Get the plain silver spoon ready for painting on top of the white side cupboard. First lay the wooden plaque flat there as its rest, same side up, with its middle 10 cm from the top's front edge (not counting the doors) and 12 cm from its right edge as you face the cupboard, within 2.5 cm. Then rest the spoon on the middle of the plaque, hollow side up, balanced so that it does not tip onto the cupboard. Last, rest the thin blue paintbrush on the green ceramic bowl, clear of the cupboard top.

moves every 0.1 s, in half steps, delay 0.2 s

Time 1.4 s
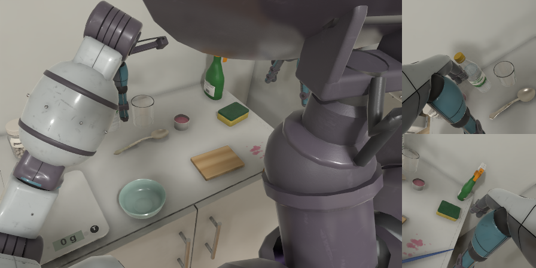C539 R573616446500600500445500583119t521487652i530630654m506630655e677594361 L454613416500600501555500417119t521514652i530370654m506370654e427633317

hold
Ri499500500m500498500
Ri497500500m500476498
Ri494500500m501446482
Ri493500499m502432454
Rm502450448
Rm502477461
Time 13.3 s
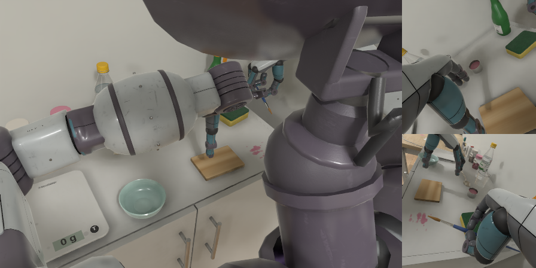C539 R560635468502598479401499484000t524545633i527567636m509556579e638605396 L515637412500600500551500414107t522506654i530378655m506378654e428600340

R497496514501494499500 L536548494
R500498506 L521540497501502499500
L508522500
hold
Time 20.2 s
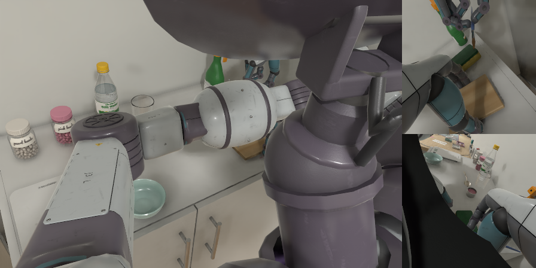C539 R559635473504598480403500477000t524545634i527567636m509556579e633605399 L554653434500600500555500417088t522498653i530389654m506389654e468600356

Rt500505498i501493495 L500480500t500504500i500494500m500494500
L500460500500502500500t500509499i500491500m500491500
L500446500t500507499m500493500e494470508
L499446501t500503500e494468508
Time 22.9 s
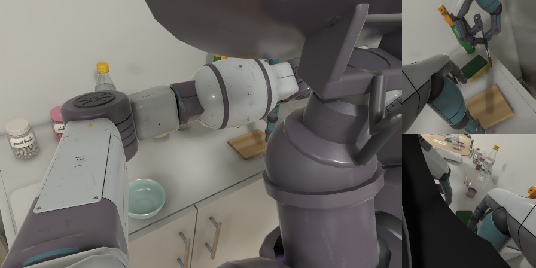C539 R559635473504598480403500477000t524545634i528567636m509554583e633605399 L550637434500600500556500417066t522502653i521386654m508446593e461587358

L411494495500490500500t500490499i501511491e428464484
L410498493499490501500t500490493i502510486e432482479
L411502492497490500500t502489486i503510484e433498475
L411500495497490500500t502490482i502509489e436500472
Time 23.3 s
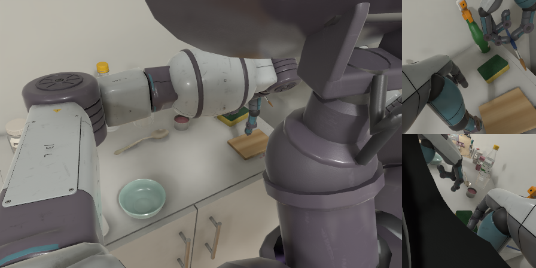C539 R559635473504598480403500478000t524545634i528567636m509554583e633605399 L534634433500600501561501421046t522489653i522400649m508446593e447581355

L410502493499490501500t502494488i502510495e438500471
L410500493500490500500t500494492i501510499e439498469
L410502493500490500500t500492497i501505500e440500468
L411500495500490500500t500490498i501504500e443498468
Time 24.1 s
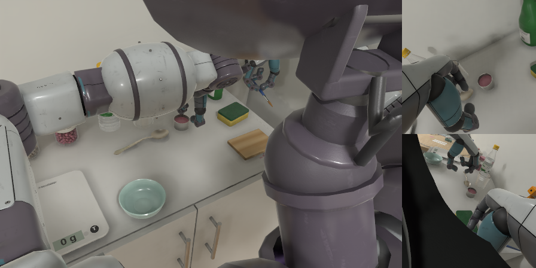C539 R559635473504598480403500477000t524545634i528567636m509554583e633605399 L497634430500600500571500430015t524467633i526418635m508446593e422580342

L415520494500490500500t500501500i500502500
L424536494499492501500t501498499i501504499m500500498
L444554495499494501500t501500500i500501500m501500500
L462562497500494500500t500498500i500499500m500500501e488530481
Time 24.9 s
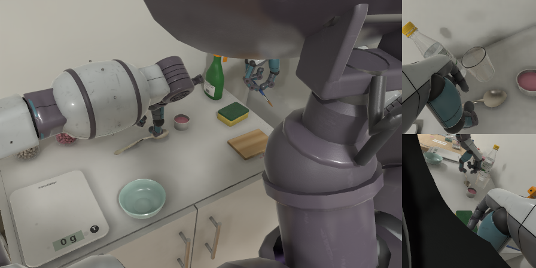C539 R559635473504598480403500477000t524545634i528567636m509554583e633605399 L472648429500600500578499438012t524465633i526419635m508446593e411587331

L497514500
hold
hold
hold
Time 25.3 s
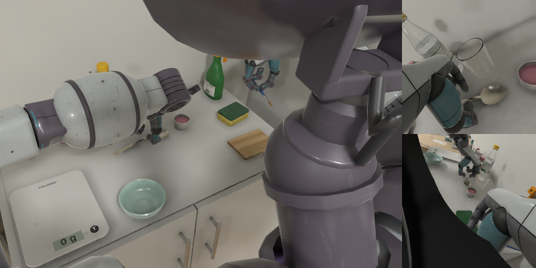C539 R559635473504598480403500477000t524545634i528567636m509554583e633605399 L471653428500600500578500438012t524465633i526419635m508446593e411589330

L500502500500498500500
L499506501
L498510504500498500500
L498510504500498500500
L498510504
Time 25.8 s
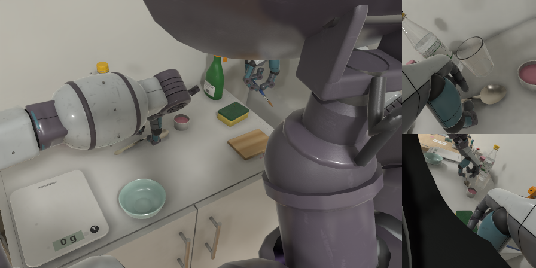C539 R559635473504598480403500477000t524545634i528567636m509554583e633605399 L471654429500600500579500438012t524465633i526419635m508446593e411590330

L499510501
L500512500
L500512500
L500512500
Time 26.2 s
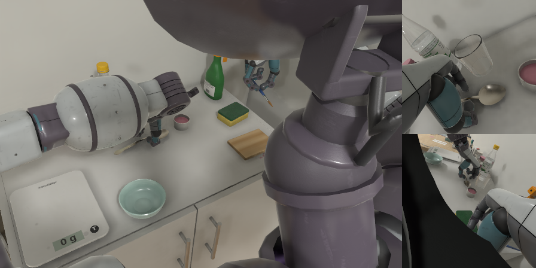C539 R559635473504598480403500477000t524545634i528567636m509554583e633605399 L471656429500600500579500439012t524465633i526419635m508446593e412591330

L500512500
L501512499
L500500500
hold
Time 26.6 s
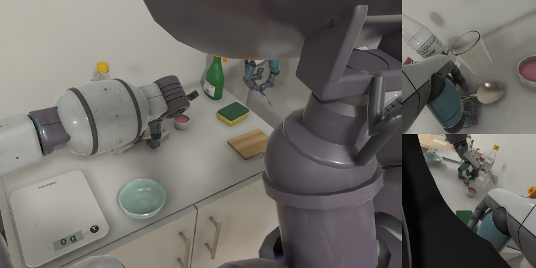C539 R559635473504598480403500477000t524545634i528567636m509554583e633605399 L471658429500600500579500439012t524465633i526419635m508446593e412593330

hold
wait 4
L503500500t500496500i500504500
Lt500495500i500505500
hold
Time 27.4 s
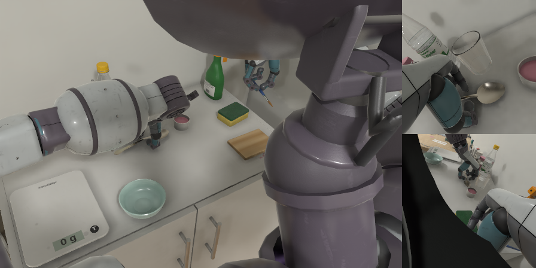C539 R559635473504598480403500477000t524545634i528567636m509554583e633605399 L471658429500600500579500439012t524465633i526419635m508446593e412593330

L501500501i501505500
Li501505500
Lt500498500i501505500
Lt500497500i500505500
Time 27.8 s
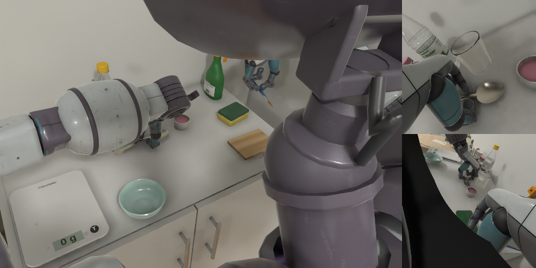C539 R559635473504598480403500477000t524545634i528567636m509554583e633605399 L471658429500600500579500439004t524460633i527425635m508446593e412593331

Lt500496500i500505500
Lt500496500i500505500
Lt500499500i501505500
Lt500499499i500501499
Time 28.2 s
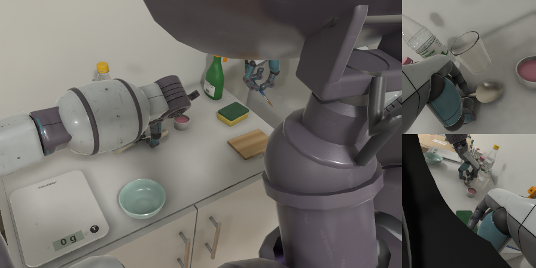C539 R559635473504598480403500477000t524545634i528567636m509554583e633605399 L471658429500600500579500439000t524457634i527431636m508446593e412593331

Lt501497497i501503497m500500497
L500496500t501494497i501503497m500501496
L500488500
L500478500i500505498m500500496
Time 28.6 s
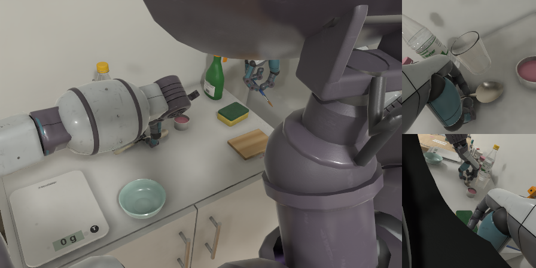C539 R559635473504598480403500477000t524545634i528567636m509554583e633605399 L471658429500600500579500439000t524456633i528432635m508446590e412593331

L500472500m500500496
L500468500m500500496
L500468500t500495498i501505498m500500496
L499472501e498482504
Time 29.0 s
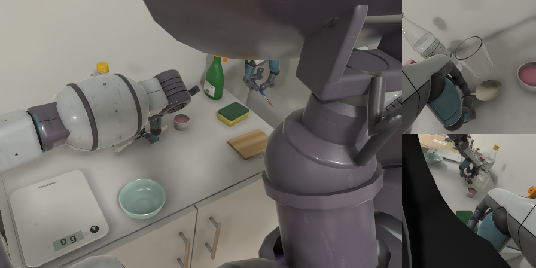C539 R559635473504598480403500477000t524545634i528567636m509554583e633605399 L471653429500600500579500439000t524456633i527432635m509446586e411591331

L499476501m500500496e498482504
hold
Lm500499497
L500500500
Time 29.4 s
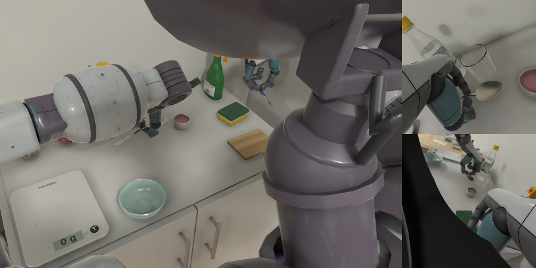C539 R559635473504598480403500477000t524545634i528567636m509554583e633605399 L471648429500600500579500439000t524456633i528432635m509446581e411588331

hold
Lm500499498
L508492500
L523480501
L547474503500502500500
L575476504500504500500e541490538
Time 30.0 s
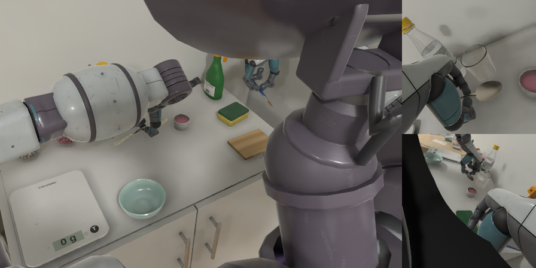C539 R559635473504598480403500477000t524545634i528567636m509554583e633605399 L472647429500600500579500439000t524456633i528432635m509444578e412587332

L597486505499506501500e556494546
L610492507499506501500e569500551
L614498509500506500500e572504548
L613500507500508500500e576506547
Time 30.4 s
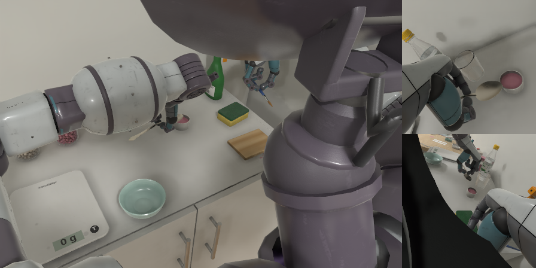C539 R559635473504598480403500477000t524545634i528567636m509554583e633605399 L488643430500600500577500436000t524456633i528432635m509444578e422587341

L613500507500508500500e579506544
L613500507500508500500e582504542
L614500506501506499500e586504540
L613498507503506500500e586502537
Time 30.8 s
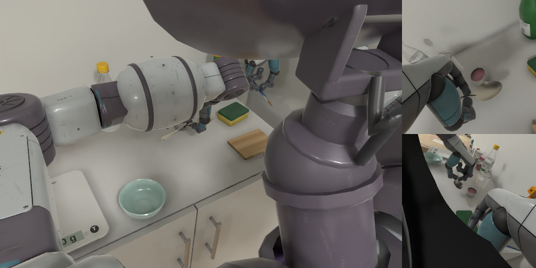C539 R559635473504598480403500477000t524545634i528567636m509554583e633605399 L511643432500600499574500433000t524456633i528432635m509444578e438588350

L609500506501506499500e585504533
L603500506500508500500e582502527
L592506505500506500500e577504522
L580514505501506499500e569508516
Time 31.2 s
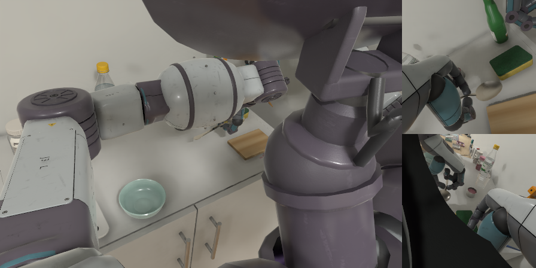C539 R559635473504598480403500477000t524545634i528567636m509554583e633605399 L533643433500600500571500430000t524456633i528432635m509444578e456588356

L565526503501504499500e555514509
L549534503e542516505
L535538503
L521536502500502500500
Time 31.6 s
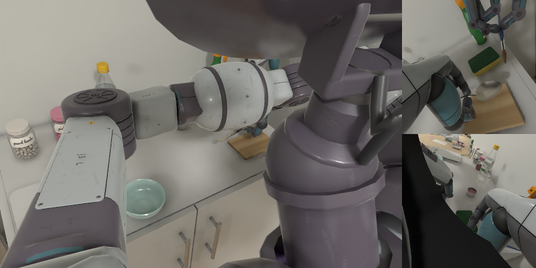C539 R559635473504598480403500477000t524545634i528567636m509554583e633605399 L549647434500600499569500427000t524456633i528432635m509444578e468590359

L513530499
L506522500
L504512499
L503506500t501496499i501505497
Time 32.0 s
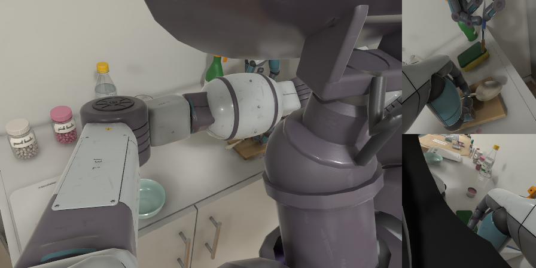C539 R559635473504598480403500477000t524545634i528567636m509554583e633605399 L553654434500600499568500427000t524456633i528432635m509444578e472594359

hold
hold
hold
Lt501498499i501503498
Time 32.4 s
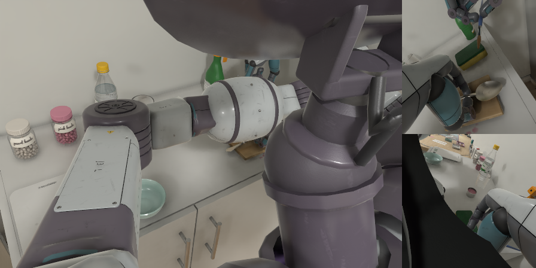C539 R559635473504598480403500477000t524545634i528567636m509554583e633605399 L554655435500600499568500427000t524456633i528432635m509444578e472594358

L500500500500498500500t500500499i500501500
Lt500501500i500499500
hold
Lt500501500i500499500
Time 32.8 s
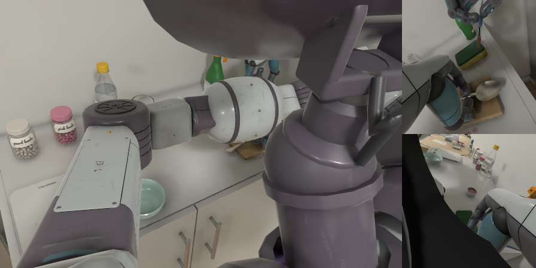C539 R559635473504598480403500477000t524545634i528567636m509554583e633605399 L554655435500600499569500427000t524457633i528432636m509444578e472594358

Lt500501500i500499500
Lt500505500i499494499m500500501
L500496500t500508500i499489499m500501507
L500482500
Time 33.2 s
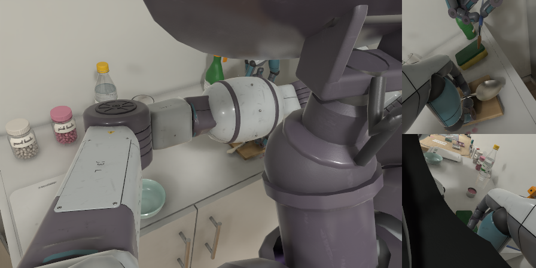C539 R559635473504598480403500477000t524545634i528567636m509554583e633605399 L554655435500600499569500427000t524458633i528430636m509444578e472594358

L499464499500502500500t500504500i499494500m500500507e491478505
Rt501503499i500497498m500500501 L494436497t500500501m500500507e486464508
R497500497 L483418494t500501500i499497500m500500507e476458506
R488500484500502500500 L458420478500502500500t500505500i499494500e446464498
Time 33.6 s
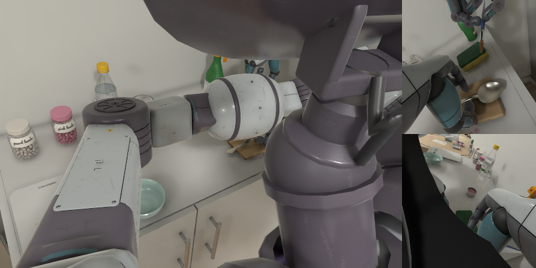C539 R559635473504598480403500477000t524545634i528567636m509554583e633605399 L554650434500600500568500427012t524465633i526420635m509445586e471590359

R474502466500504500500 L428438463t500508500i499492500m500500503e414474487
R457504444500508500500 L406462451500504500500e395464480
R443504430500510500500 L396476446t500503500e385452473
R438504418500512500500 L395486442497504500500e384464463
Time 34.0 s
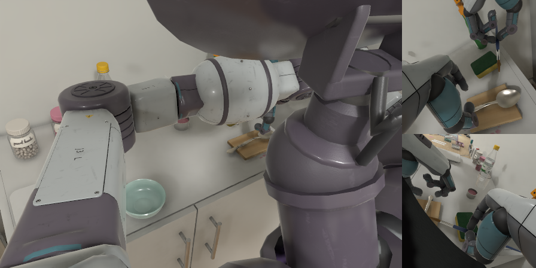C539 R555635468504598480402500479000t525545634i527567636m509554583e636607397 L544636429500600501567500426021t524471633i525413635m509445592e455583357

R434506414500514500500t501504498i501496497m500501499 L396490443497504500500e391482456
R431506411499514501500t501505498i501495497m500501498 L396490443497504500500e392490447
R430506409499514501500m500501497 L395490445497504500500e395490442
R431506411499512501500t501506498i501494497m500500497 L395490445497504500500e398490436
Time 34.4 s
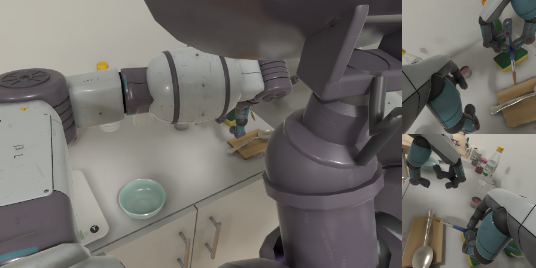C539 R543636452503598481401501488000t525545633i527567636m509555583e642609392 L523632418500600501565501424023t524472633i525412635m509446593e432578349

R431506411499512501500 L396490443e401490431
R431506411499514501500m500500498 L396488443497504500500e403488424
R431506411499514501500 L396488443497504500500e406486418
R430508409500512503500 L395488445497504500500e409486413
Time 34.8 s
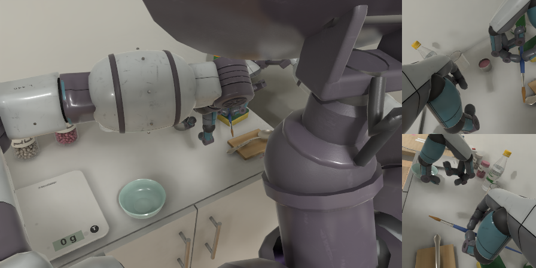C539 R529637434501598480400501497000t525545634i527567636m509555580e644612388 L502630406500600501563501422023t524472633i525411635m509445593e412576335

R430508409500512503500 L395488445499504501500e413486406
R431508411499512501500 L396488443499504501500e419488400
R431504414499514501500 L398488442e422484395
R431506411499514501500 L398488445497504500500e427484388
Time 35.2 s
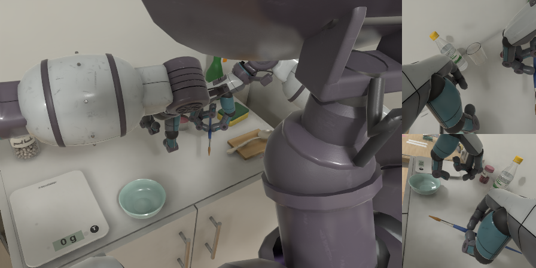C539 R514638415499598480400500506000t525545634i527567636m509556579e641617387 L481627395500600501560501420023t524472633i525411635m509445593e394573316

R431506411500512500500 L396488446e433486383
R431506411500512500500 L396488443499504499500e439484374
R431506414500512500500 L399488444500504500500e447498372
R435506418501512501500 L404488449500504500500
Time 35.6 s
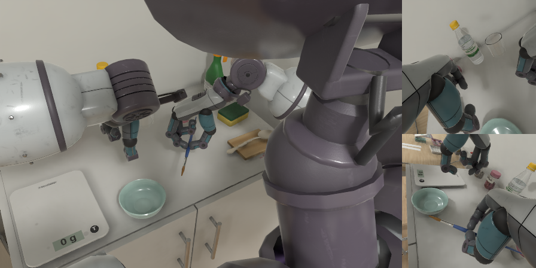C539 R500639397497598480401500515000t525545634i527567636m509556579e632625388 L460625384500600500558500418023t524472633i525411635m509445593e380570292

R441506424501510501500 L415490456
R449510430499510501500 L435494465499502499500
R453514440499508501500 L456494476
R462522453500508500500 L478496488
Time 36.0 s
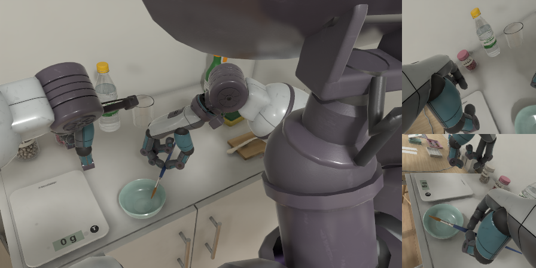C539 R488641381495598481403500523000t525545634i527567636m509556579e619634387 L441623374500600500556500417023t524472633i525411635m509445593e372570269

R470528462 L492500497
R480530472500504500500
R485530481
R492524488
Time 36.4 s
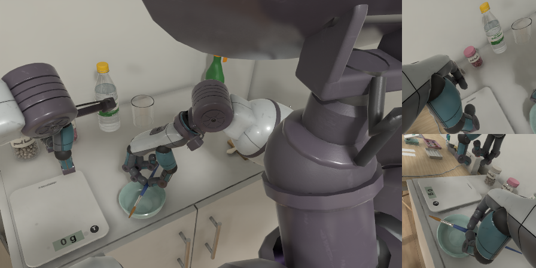C539 R480645372494598480404500528000t525545634i527567636m509556579e612641385 L437622371500600500555500417023t524472633i525411635m509445593e372570265

R496518493
hold
hold
Rt500505498
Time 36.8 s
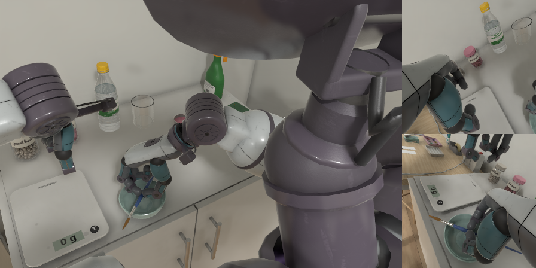C539 R478649369494598480404500529000t525545634i527567636m509556579e612643383 L437622371500600500555500417023t524472633i525411635m509445593e372570265

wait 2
Rt500502499i500497498
R499502501500498500500t501500500i500499500
Rt500499500i500501500
Rt500499500
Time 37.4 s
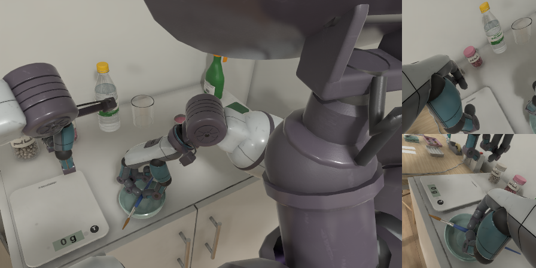C539 R478649369494598480404500528000t525545634i527567636m509556579e612643383 L437622371500600500555500417023t524472633i525411635m509445593e372570265

R500502500t500499500i500502500
Rt500498500i500502500
Rt500494500i499506500m500500501
R500498500t500490501i499510500m500499506
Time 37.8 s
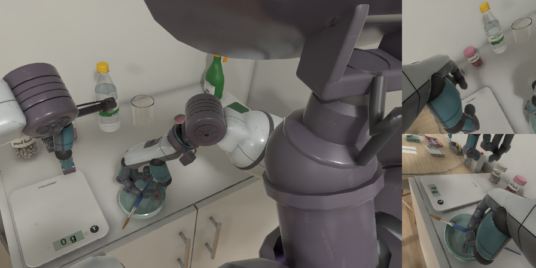C539 R478650369494598480404500528000t525543634i527569636m509556579e612643383 L437622371500600500555500417023t524472633i525411635m509445593e372570265

R500484500500502500500t499491500i498510499m500500507
R500464500t499496500i499507500m500500507
R503436500t499501499m500500507
R508416503t500500499i500503500m500500506
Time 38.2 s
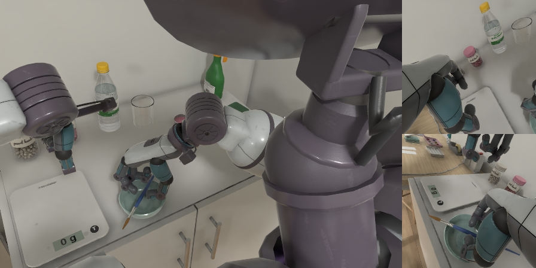C539 R478646369493598480404499529013t524534634i526579635m509555585e610642384 L437622372500600500555500417023t524472633i525411635m509445593e372570265

R524406514t500496500i499505500m500499505
R540408526t500492502i499508500
R552420533t500493501m500500502
R557434535t500496500
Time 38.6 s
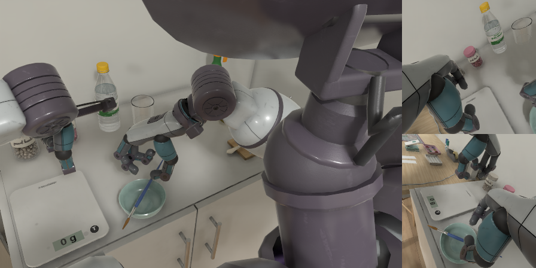C539 R483629372493598481404499529017t524532634i525585636m509554592e609635391 L437622372500600500555500417023t524472633i525411635m509445593e372570265

R548448532
R540458526
R529470520
R521480514e513490502
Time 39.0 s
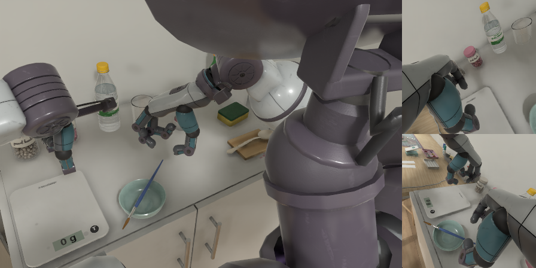C539 R493617378493598481404499529023t524528634i525589636m509555593e617627395 L437622371500600500555500417023t524472633i525411635m509445593e372570265

R510490507
hold
hold
hold
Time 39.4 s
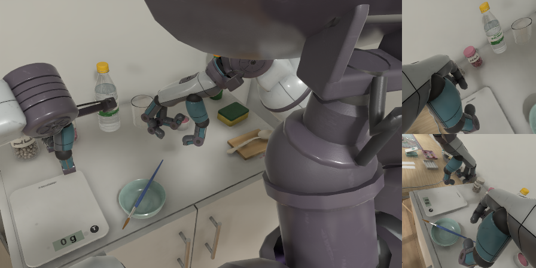C539 R495615380494598480404499529023t524528634i525589636m509555593e618625395 L437622372500600500555500417023t524472633i525411635m509445593e372570265

hold
hold
hold
hold
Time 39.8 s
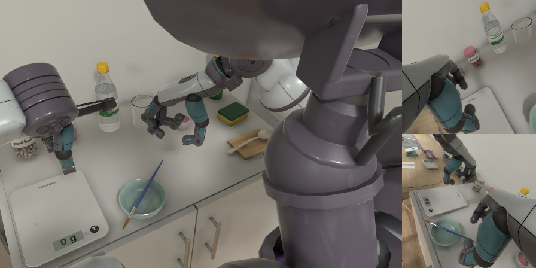C539 R495615380494598480404500529023t524528634i525589636m509555593e618625395 L437622372500600500555500417023t524472633i525411635m509445593e372570265

hold
hold
hold
hold
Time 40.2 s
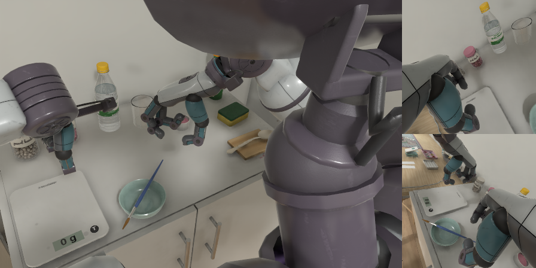C539 R495615380494598480404500529023t524528634i525589636m509555593e618625395 L437622372500600500555500417023t524472633i525411635m509445593e372570265

done
